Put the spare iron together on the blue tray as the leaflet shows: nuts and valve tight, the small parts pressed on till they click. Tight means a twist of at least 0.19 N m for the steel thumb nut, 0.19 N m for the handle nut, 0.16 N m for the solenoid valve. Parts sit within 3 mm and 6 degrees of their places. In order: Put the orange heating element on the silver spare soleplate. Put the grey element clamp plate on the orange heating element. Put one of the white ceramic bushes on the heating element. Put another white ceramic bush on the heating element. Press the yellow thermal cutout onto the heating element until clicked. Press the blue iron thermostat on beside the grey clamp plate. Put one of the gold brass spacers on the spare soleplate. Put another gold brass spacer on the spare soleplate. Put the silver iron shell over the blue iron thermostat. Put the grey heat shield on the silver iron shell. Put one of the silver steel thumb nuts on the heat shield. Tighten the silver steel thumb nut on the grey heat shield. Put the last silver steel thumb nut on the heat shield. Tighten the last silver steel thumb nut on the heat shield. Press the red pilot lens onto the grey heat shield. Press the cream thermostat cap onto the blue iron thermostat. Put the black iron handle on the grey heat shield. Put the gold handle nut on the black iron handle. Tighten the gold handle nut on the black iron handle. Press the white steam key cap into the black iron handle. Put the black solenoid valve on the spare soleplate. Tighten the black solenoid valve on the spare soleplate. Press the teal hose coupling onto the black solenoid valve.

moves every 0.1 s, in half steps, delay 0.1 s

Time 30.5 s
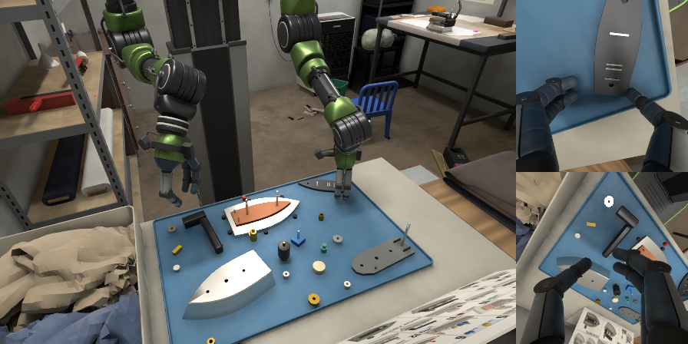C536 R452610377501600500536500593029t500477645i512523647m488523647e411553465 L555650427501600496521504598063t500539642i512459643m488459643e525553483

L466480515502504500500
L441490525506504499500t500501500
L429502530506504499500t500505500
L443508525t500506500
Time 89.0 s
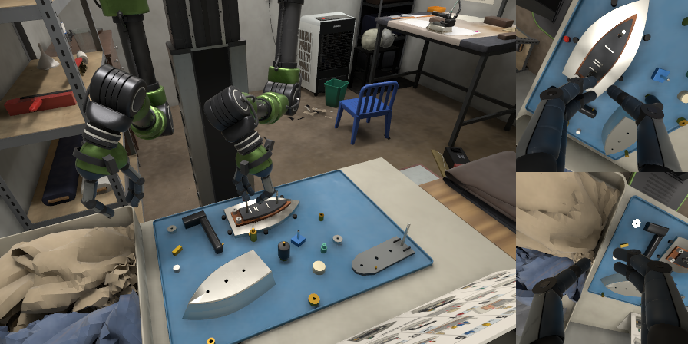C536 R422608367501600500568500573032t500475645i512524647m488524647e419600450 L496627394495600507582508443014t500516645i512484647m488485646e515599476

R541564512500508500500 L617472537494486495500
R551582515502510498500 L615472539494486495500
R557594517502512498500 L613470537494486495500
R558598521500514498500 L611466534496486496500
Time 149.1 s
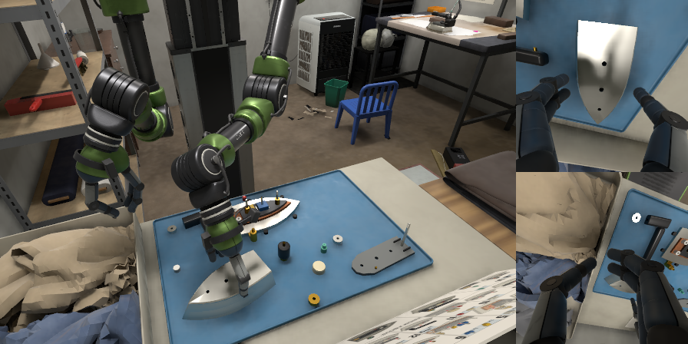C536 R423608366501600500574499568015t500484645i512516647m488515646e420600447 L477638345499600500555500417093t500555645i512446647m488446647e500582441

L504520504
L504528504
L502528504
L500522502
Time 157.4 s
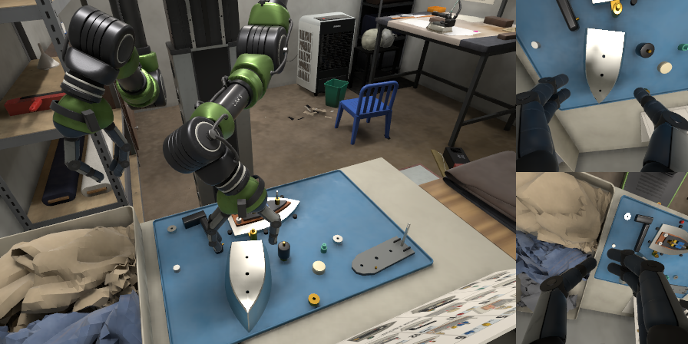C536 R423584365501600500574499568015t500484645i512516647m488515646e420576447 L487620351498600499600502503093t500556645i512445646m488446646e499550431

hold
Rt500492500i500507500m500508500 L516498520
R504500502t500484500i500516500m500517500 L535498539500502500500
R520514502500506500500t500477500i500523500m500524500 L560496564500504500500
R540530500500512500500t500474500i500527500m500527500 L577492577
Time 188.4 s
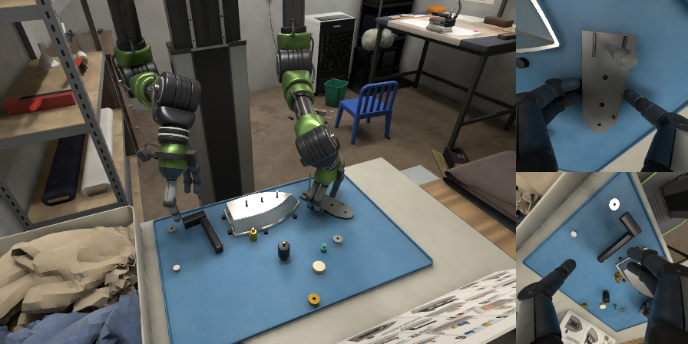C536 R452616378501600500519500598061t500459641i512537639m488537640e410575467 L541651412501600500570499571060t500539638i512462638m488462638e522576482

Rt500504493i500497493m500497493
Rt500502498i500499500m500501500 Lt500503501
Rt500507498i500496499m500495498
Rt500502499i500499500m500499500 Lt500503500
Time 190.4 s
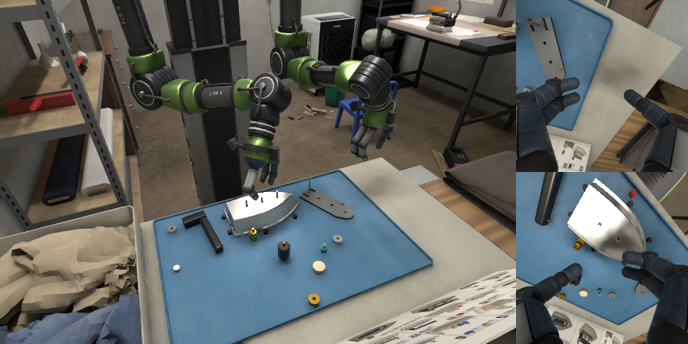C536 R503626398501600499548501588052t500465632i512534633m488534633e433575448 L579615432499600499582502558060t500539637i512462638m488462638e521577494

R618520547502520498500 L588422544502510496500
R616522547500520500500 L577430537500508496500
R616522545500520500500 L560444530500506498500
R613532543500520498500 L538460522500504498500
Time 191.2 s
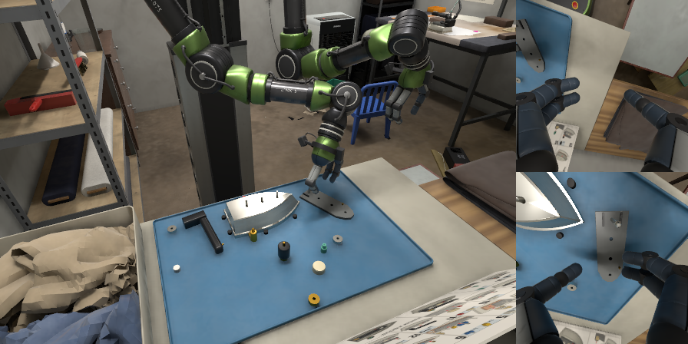C536 R540640412500600499568501573052t500465632i512534633m488534633e471559443 L597600440500600499585500553060t500539637i512462638m488462638e525576489

R505554507
R498530502
hold
hold
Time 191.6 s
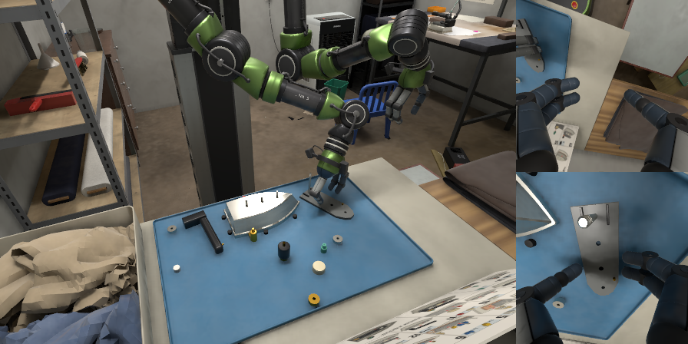C536 R541648413501600499570500572052t500465632i512534633m488534633e477555442 L596600440500600499585500553060t500539637i512462638m488462638e525576489

hold
hold
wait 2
R494506499500502500500
R492514499
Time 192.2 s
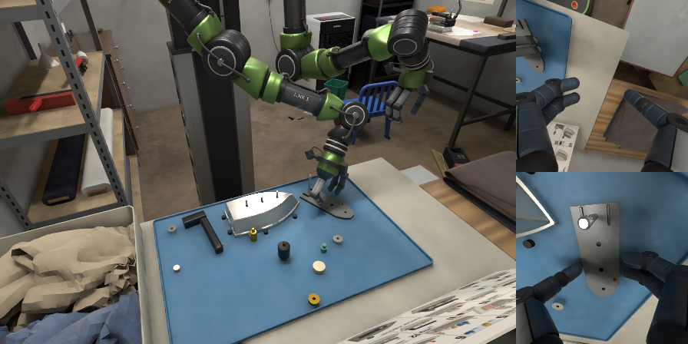C536 R541649413501600499570500571052t500465632i512534633m488534633e477555442 L596600440500600499585500553060t500539637i512462638m488462638e525576489

R492518497
R494518499
R496514500
R496508502
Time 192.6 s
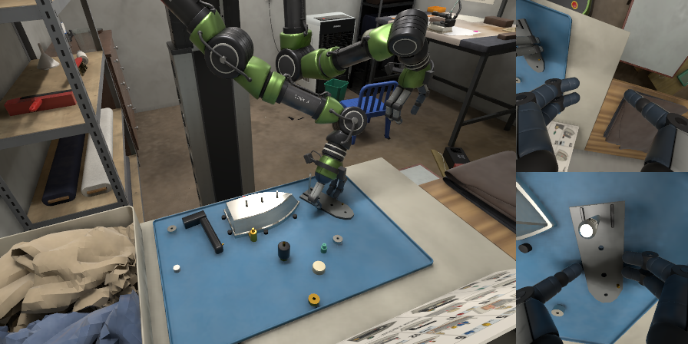C536 R540652412501600499570500571052t500465632i512534633m488534633e479553441 L596600440500600499585500553060t500539637i512462638m488462638e525576489

R496504502
hold
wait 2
Rt500505498i500499500
R496500502
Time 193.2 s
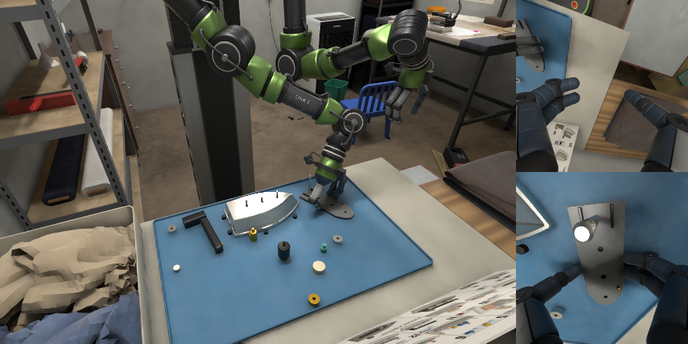C536 R541652412501600499570500571050t500467631i512534633m488534633e480553441 L596600440500600499585500553060t500539637i512462638m488462638e525576489

R496500502500500500500t500505498
Rt500501499i500497499m500497499
Rt500501500i500496499
Rt500503498i500495497m500495497
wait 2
Rt500503499i500496499m500496499
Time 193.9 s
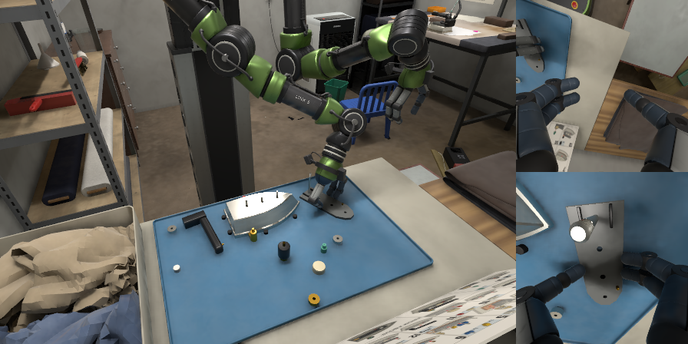C536 R541652413501600499570500571045t500470628i512532631m488532631e480553441 L596600440500600499585500553060t500539637i512462638m488462638e525576489

Rt500504499
Ri500495499m500495499
Rt500505499
hold
Rt500506498i500494498m500494498
hold
Rt500507497i500493498m500493498
hold
Rt500509497i500492498m500492498
hold
Rt500510496i500491497m500491497
hold
hold
Rt500512495i500489497m500489497
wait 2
R496490500t500513494i500488496m500488496
R498478500
R500462502500496500500t500515494i500487496m500487496
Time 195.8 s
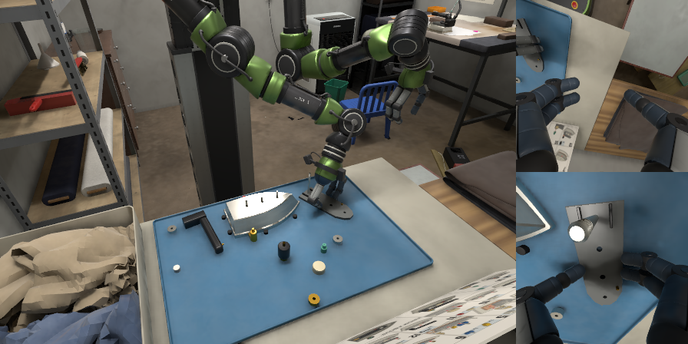C536 R540650412501600499570500571045t500470628i512532631m488532631e478554441 L596600440500600499585500553060t500539637i512462638m488462638e525576489

R502448504500492500500
R500442504500484500500t500516493
R496436502500476500500
R480432498500466500500
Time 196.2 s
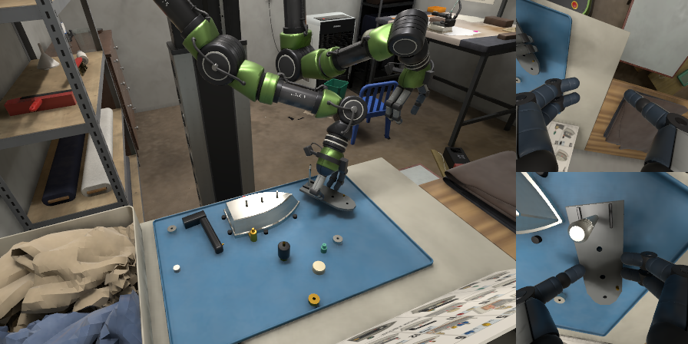C536 R540640413501600500562500578045t500470629i512532631m488532631e471560443 L596600440500600499585500553060t500539637i512462638m488462638e525576489

R460432494500458500500
R439444488500454500500
R421458485500454500500
R411474484498452500500
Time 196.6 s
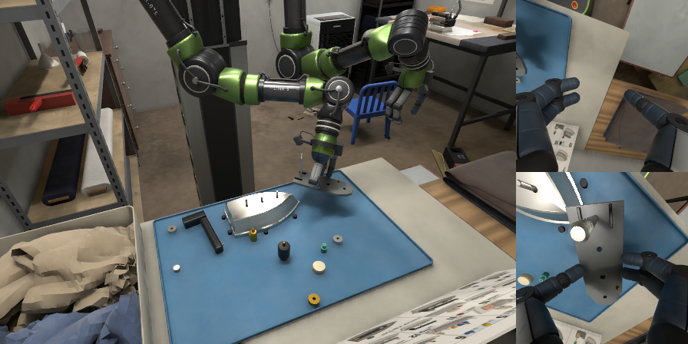C536 R532632411501600500542499591045t500470629i512532631m488532631e455569446 L596600440500600499585500553060t500539637i512462638m488462638e525576489

R407484487498452500500
R407490487500452500500
R409492486500452500500
R407492483500454500500
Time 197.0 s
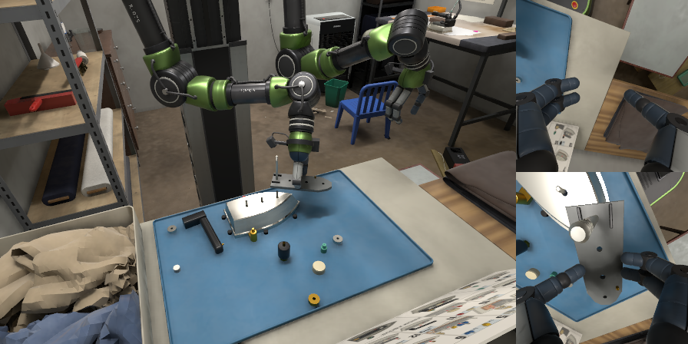C536 R514629408501600501510499599045t500470629i512532631m488532631e435575449 L596600440500600499585500553060t500539637i512462638m488462638e525576489

R407490483498454500500
R407492483498454500500
R413496486498456500500
R423500487500460500500
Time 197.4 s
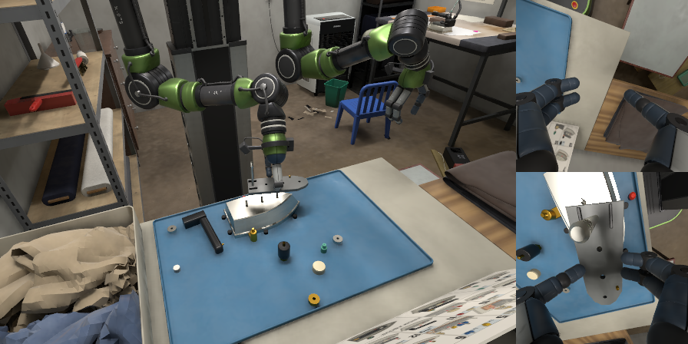C536 R498628405501600500483500598045t500470629i512532631m488532631e417577454 L596600440500600499585500553060t500539637i512462638m488462638e525576489

R437504490500466500500
R451512491500474500500
R465520493498482500500
R477522492
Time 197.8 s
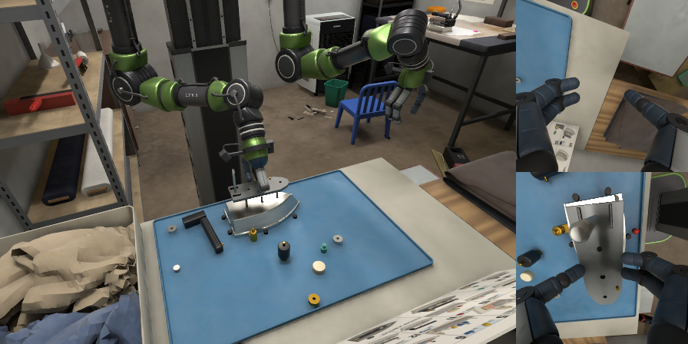C536 R491630403501600500468500595045t500470629i512532631m488532631e408576459 L596600440500600499585500553060t500539637i512462638m488462638e525576489

R486520495
R492512497
hold
hold
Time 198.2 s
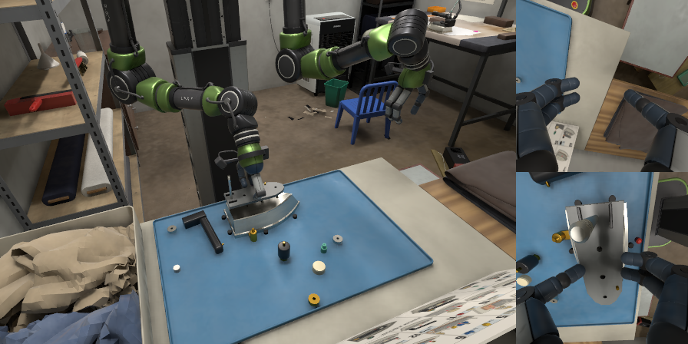C536 R489633402501600500467500594045t500470629i512532631m488532631e407576460 L596600440500600499585500553060t500539637i512462638m488462638e525576489

hold
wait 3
R504498498502498502500
R509498495
R509498495502498502500
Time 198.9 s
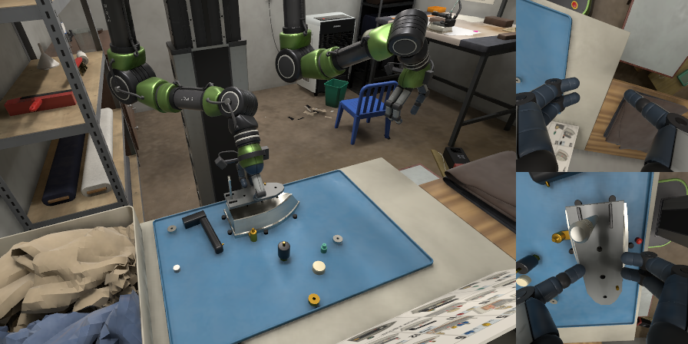C536 R490633402500600501466499594045t500470629i512532631m488532631e408576459 L596600440500600499585500553060t500539637i512462638m488462638e525576489

hold
hold
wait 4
R498500502
R496502502500500498500
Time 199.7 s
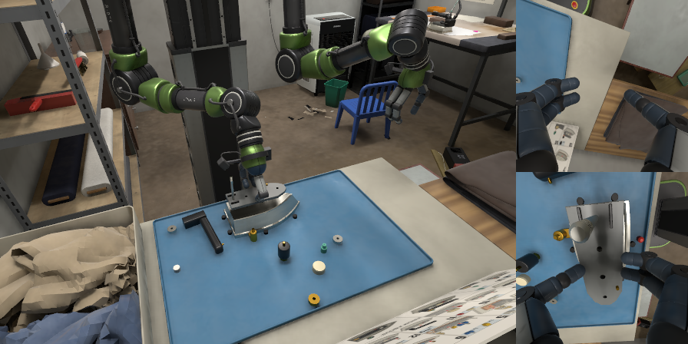C536 R490633401500600501466499594045t500470629i512532631m488532631e409576459 L596600440500600499585500553060t500539637i512462638m488462638e525576489

hold
R496502502
R498504502
R498506500
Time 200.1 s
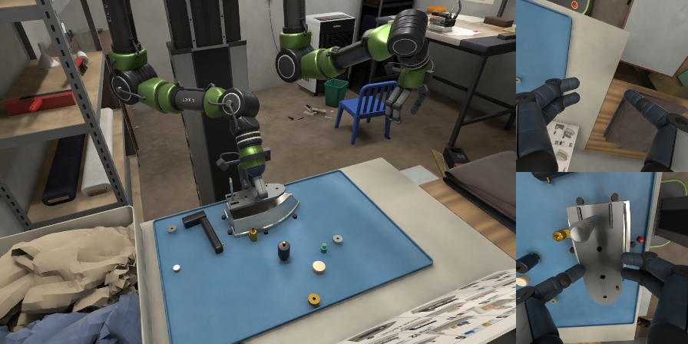C536 R490634402500600501466499594045t500470629i512532631m488532631e409576459 L596600440500600499585500553060t500539637i512462638m488462638e525576489

hold
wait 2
R498502500
hold
hold
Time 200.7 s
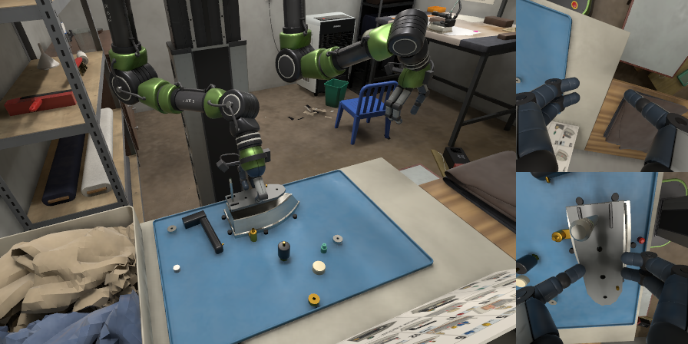C536 R490634401500600501466499594045t500470629i512532631m488532631e409576459 L596600440500600499585500553060t500539637i512462638m488462638e525576489

R500500498i500486495m500486495
R502498498498500502500
R500498500
R500500502
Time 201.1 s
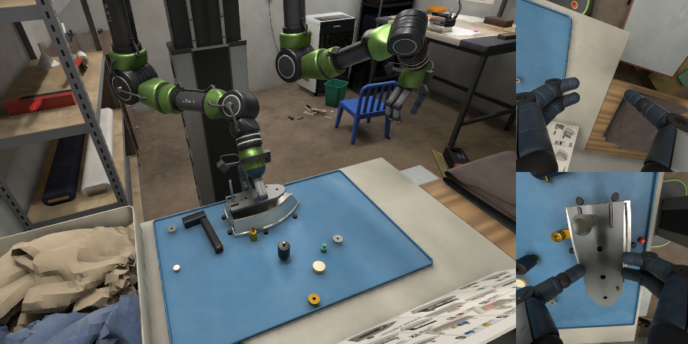C536 R490634401500600501466499594045t500470629i512532631m488532631e409576459 L596600440500600499585500553060t500539637i512462638m488462638e525576489

R498500500
R498500498
R498500500
R500500504
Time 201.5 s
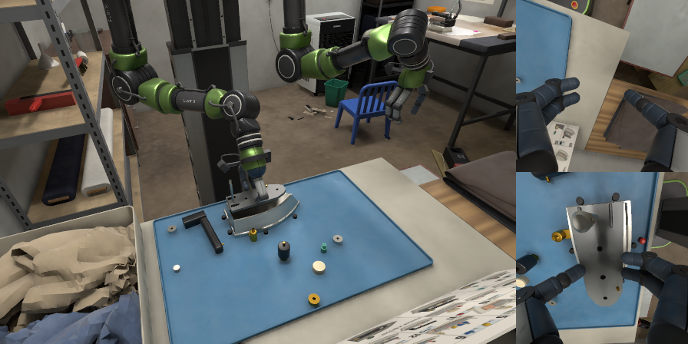C536 R490634401500600501466499594045t500470629i512532631m488532631e409576459 L596600440500600499585500553060t500539637i512462638m488462638e525576489

R498500502
R496500502
R498500500
R500498502
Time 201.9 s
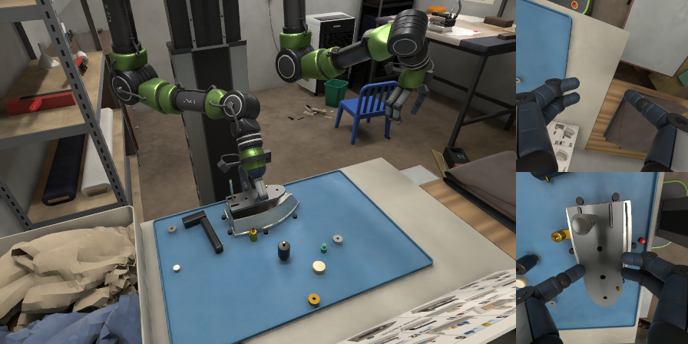C536 R490635401500600501466499594045t500470629i512532631m488532631e409576459 L596600440500600499585500553060t500539637i512462638m488462638e525576489

R500500502
R496500504
R496500502
R498500502
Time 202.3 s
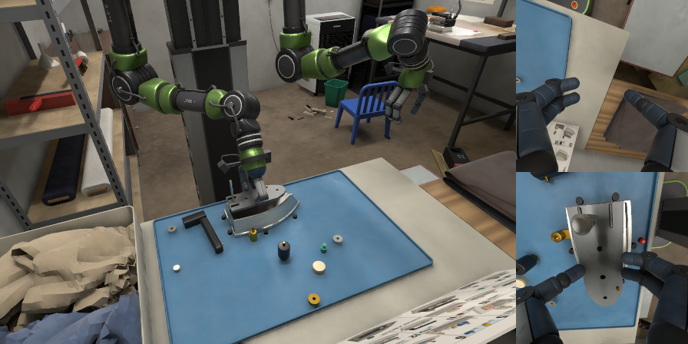C536 R490635402500600500466499594045t500470629i512532631m488532631e409576459 L596600440500600499585500553060t500539637i512462638m488462638e525576489

hold
hold
hold
R500498500
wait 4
R500500500
hold
R498500502
hold
R496500502
R498500502
R498502502
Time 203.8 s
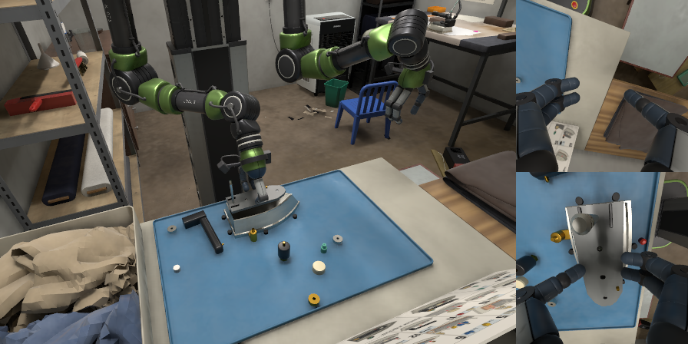C536 R490635401500600500466499594045t500470629i512532631m488532631e409576459 L596600440500600499585500553060t500539637i512462638m488462638e525576489

hold
R500500502
hold
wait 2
R498504500
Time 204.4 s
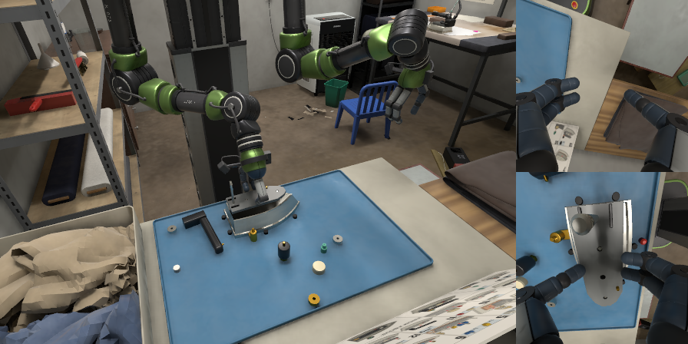C536 R490636402500600500466499594045t500470629i512532631m488532631e409576459 L596600440500600499585500553060t500539637i512462638m488462638e525576489

R500508500
R500508500
hold
R500502502
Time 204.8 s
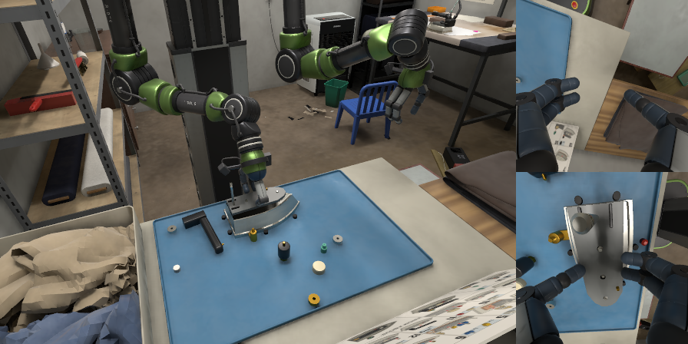C536 R490637401499600501466499594045t500470629i512532631m488532631e409576459 L596600440500600499585500553060t500539637i512462638m488462638e525576489

hold
R500502500
R498502498
hold
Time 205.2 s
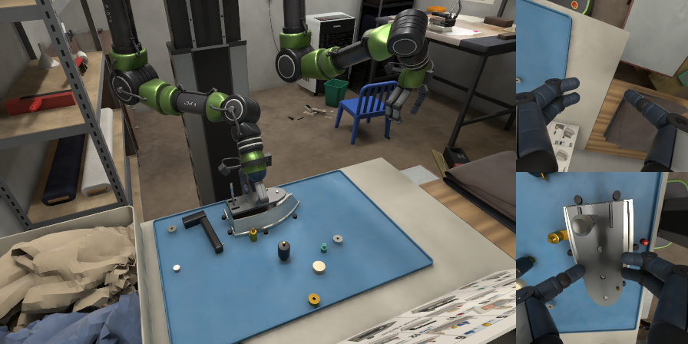C536 R490637401499600501466499594045t500470628i512532631m488532631e409576459 L596600440500600499585500553060t500539637i512462638m488462638e525576489

R500502500
hold
R498502500
R498504500
R500506500
hold
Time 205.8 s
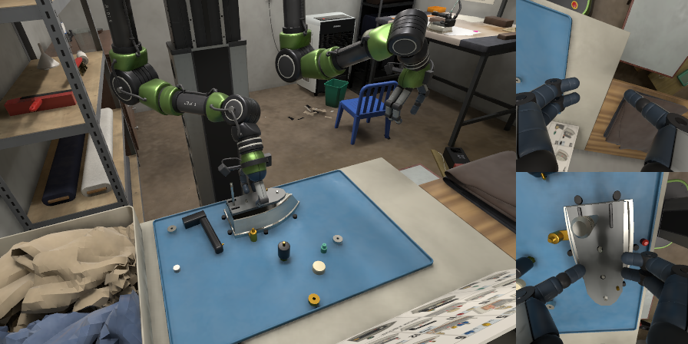C536 R490637401499600500466499594045t500470628i512532631m488532631e409576459 L596600440500600499585500553060t500539637i512462638m488462638e525576489

hold
R498500500
R496496500
hold
R496498502
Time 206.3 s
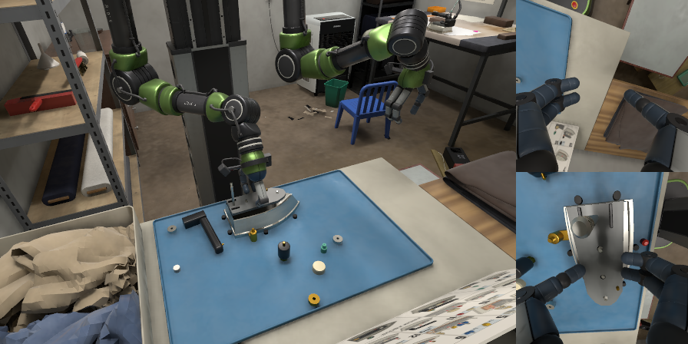C536 R490637401499600501466499594045t500470628i512532631m488532631e409576459 L596600440500600499585500553060t500539637i512462638m488462638e525576489

hold
hold
R498500502
R498500502
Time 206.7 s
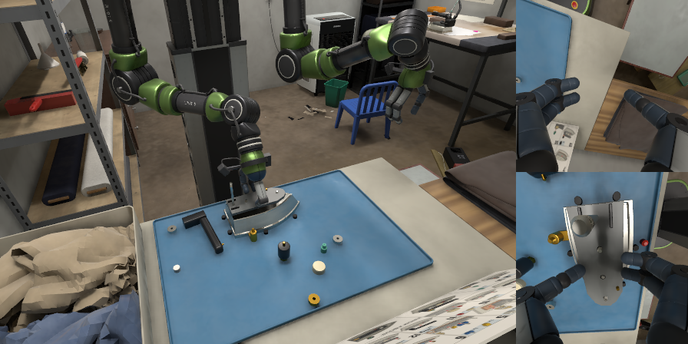C536 R490637401500600500466499594045t500470629i512532631m488532631e409576459 L596600440500600499585500553060t500539637i512462638m488462638e525576489

hold
R498500502
R498502502
R498502504
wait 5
R500500502
hold
R500500504
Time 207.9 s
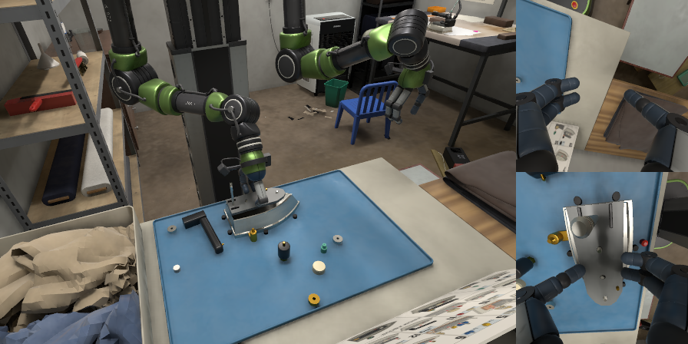C536 R490637402499600500466499594045t500470629i512532631m488532631e409576459 L596600440500600499585500553060t500539637i512462638m488462638e525576489

R498498504
R498498502i500485494
R500498498
R500498500
R500498504
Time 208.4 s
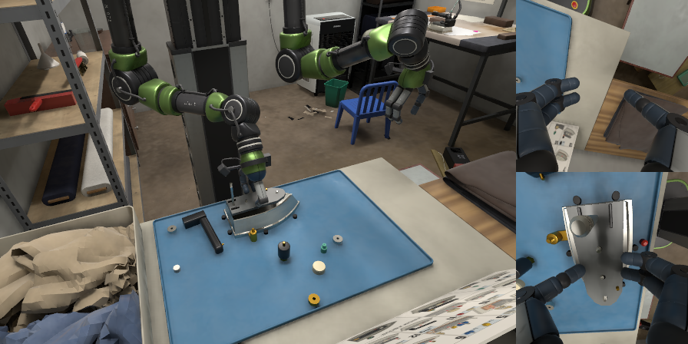C536 R490638402500600501466499594045t500470629i512532631m488532631e409576459 L596600440500600499585500553060t500539637i512462638m488462638e525576489

R496500504
R494500499
R498500500
R502500502
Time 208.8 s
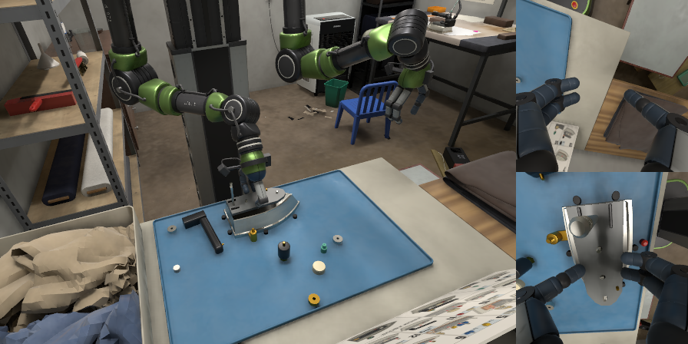C536 R490638402500600501466499594045t500470629i512532631m488532631e409576459 L596600440500600499585500553060t500539637i512462638m488462638e525576489

R500500504
R496500502
R496500502
R500500502
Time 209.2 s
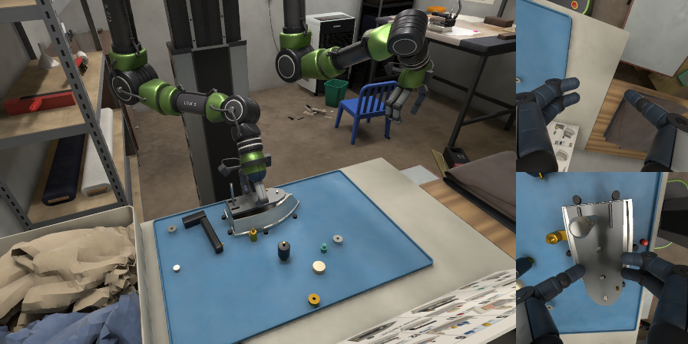C536 R490638402500600500466499594045t500470629i512532631m488532631e409576459 L596600440500600499585500553060t500539637i512462638m488462638e525576489

hold
hold
hold
R500506500
R498512500
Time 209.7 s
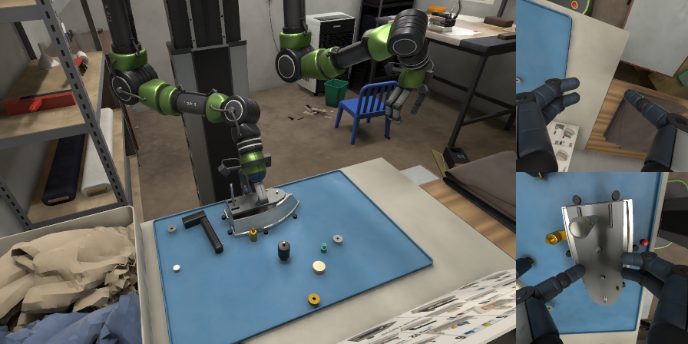C536 R490638402500600500466499594045t500470629i512532631m488532631e409576459 L596600440500600499585500553060t500539637i512462638m488462638e525576489

hold
R498506502
hold
hold
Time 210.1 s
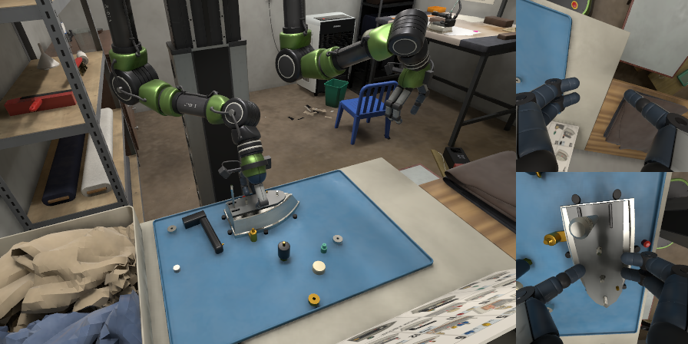C536 R490640402500600500466500594045t500470629i512532631m488532631e409576459 L596600440500600499585500553060t500539637i512462638m488462638e525576489

R498498500
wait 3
R500500502t500514494i500488495m500489497
Rt500506498i500495498m500495499
Rt500499500i500500501m500500501
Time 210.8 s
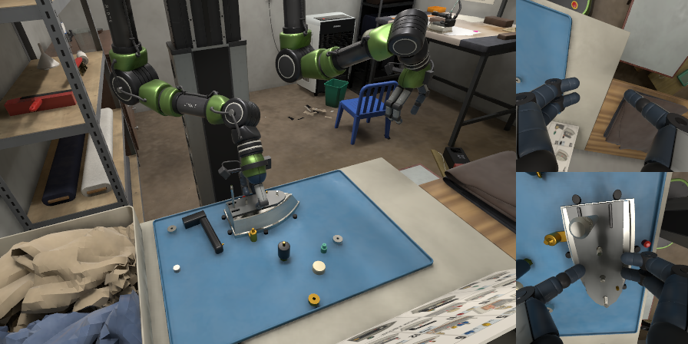C536 R490640402500600500466499594045t500470629i512532631m488532631e409576459 L596600440500600499585500553060t500539637i512462638m488462638e525576489

Rt500498500i500502503m500502503
R498500502t500496503i500503505m500503505
Rt500496504i500504506m500504506
Ri500503504m500503504
Rt500498503
R498498502i500499499m500500499
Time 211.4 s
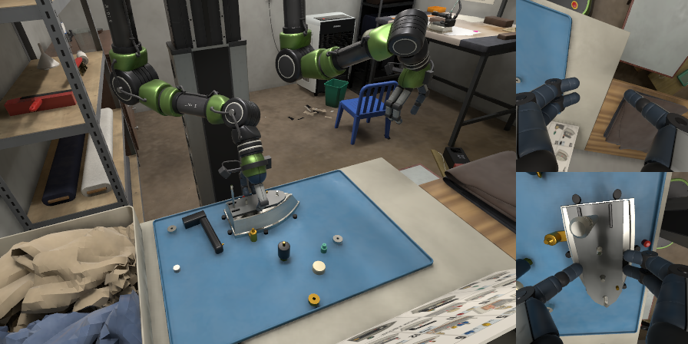C536 R490639402500600500466500594054t500465633i512536637m488536637e409576459 L596600440500600499585500553060t500539637i512462638m488462638e525576489

R504484498t500499501
R517462494
R550452479t500499501
R584458462
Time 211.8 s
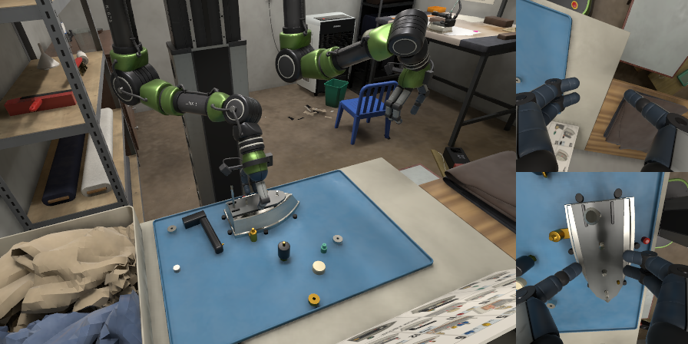C536 R493635400500600500466500594054t500464634i512535636m488536636e412576458 L596600440500600499585500553060t500539637i512462638m488462638e525576489

R609474448502500500500i500501500
R620488441
R624494437502500500500
R624498437
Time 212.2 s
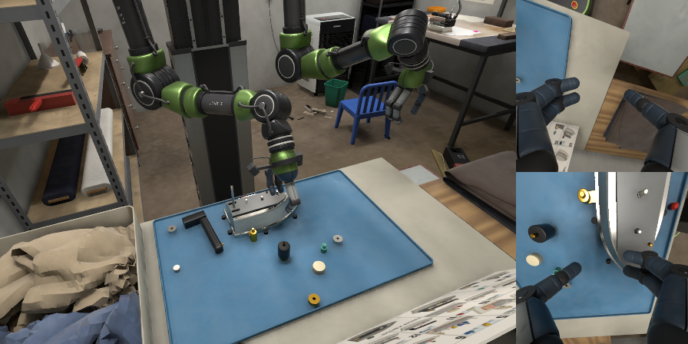C536 R513632390499600502466498594055t500463634i512536636m488536636e432575447 L596600440500600499585500553060t500539637i512462638m488462638e525576489

R624498439
R622502443500500498500
R607510454502500498500
R586522464
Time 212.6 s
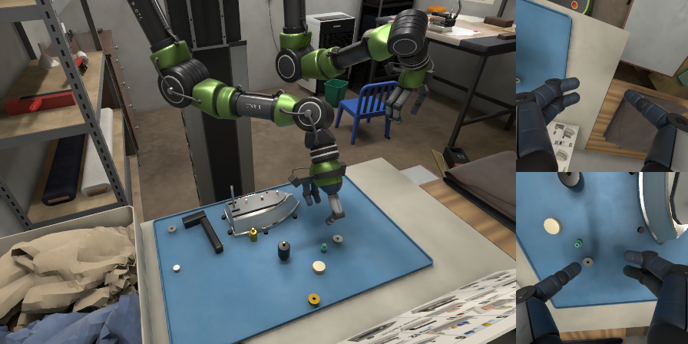C536 R535633380499600503466497594055t500463634i512536636m488536636e454568435 L596600440500600499585500553060t500539637i512462638m488462638e525576489

R554526477
R525524488
R506514497
R498506500
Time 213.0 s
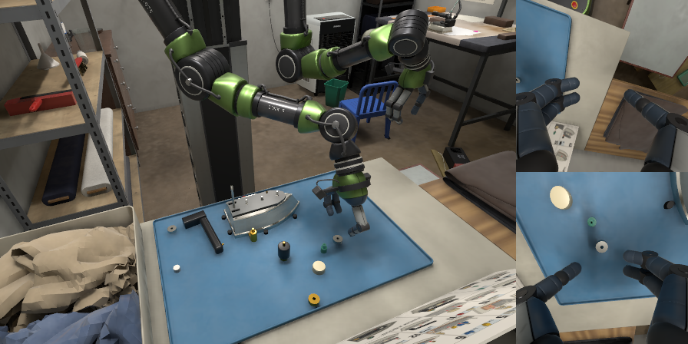C536 R542637377499600503466497594055t500463634i512536636m488536636e462562431 L596600440500600499585500553060t500539637i512462638m488462638e525576489

hold
hold
hold
hold
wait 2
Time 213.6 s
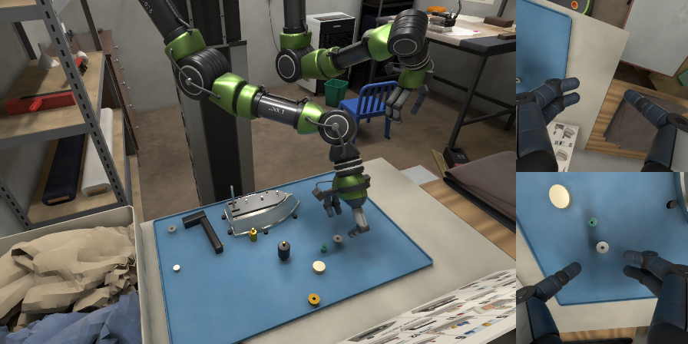C536 R542637377499600503466497594056t500463635i512536636m488536636e462562431 L596600440500600499585500553060t500539637i512462638m488462638e525576489

hold
Rt500499501
Rt500494505i500505504m500505504
Rt500482510i500517509m500517509
Rt500474511i500529511m500528511
Rt500469506i500527507m500526507
Ri500521502m500521502
